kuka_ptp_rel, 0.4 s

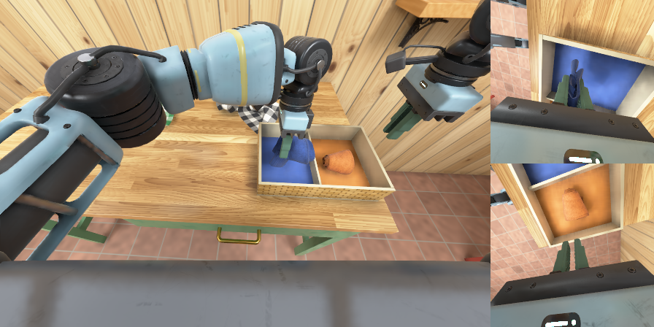R joints 130 62 -83 108 -81 103 -37, 477 -334 982, 0 0 -100, 99 -11 0, 10. L joints 126 -9 -95 60 -70 94 154, 484 -102 903, -24 3 -97, 97 -8 -24, 14. Torso joints 353. Base. Head 0 55. Camera 205 0 1242, 57 0 -82, 0 -100 0

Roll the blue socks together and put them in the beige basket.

L: PTP_REL {A1 -2.30, A2 -0.40, A3 -1.55, A4 -1.00, A5 -1.54, A6 -2.00, A7 -0.88}
L: GRIP(9.8)
